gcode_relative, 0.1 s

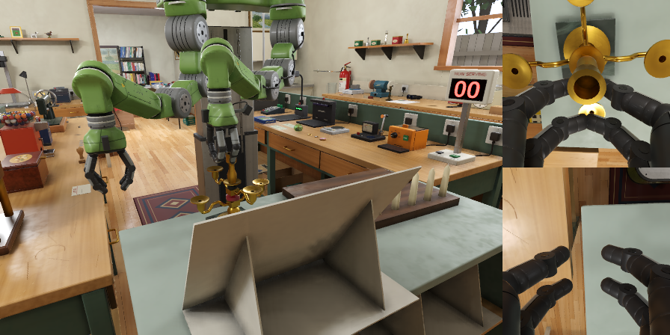R 372 -509 1029, 0 0 -100, 0 100 0, 29, tips 18 -23 147, 18 22 147, -18 22 147, -18 -22 147. L 442 -235 1073, -1 0 -100, 100 3 -1, 20, tips 19 17 145, 18 -18 145, -18 -4 140, -18 5 141. Base. Camera 1177 -513 1321, -85 42 -33, 45 89 -2

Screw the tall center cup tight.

T1 G91 G1 X0.0 Y0.0 Z0.0 A0.0 B0.0 C0.0 S29.6
T2 G91 G1 X-4.2 Y1.5 Z0.1 A0.0 B0.1 C-12.0 S4.3
